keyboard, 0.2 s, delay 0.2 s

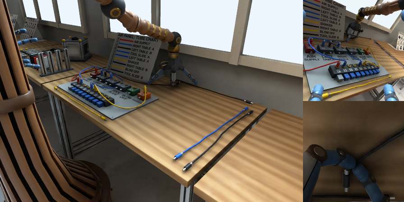R 129 502 1247, 0 100 0, 1 0 100, 0, tips 0 -9 165, 146 0 158, 0 11 165, -146 0 157. L -664 261 1173, 98 -1 19, 5 -95 -32, 195, tips 0 110 179, 110 0 179, 0 -109 179, -109 0 179. Camera 505, 0 44 90, 100 0 0

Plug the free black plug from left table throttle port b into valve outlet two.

R> index -4 0 4 ring 4 0 3
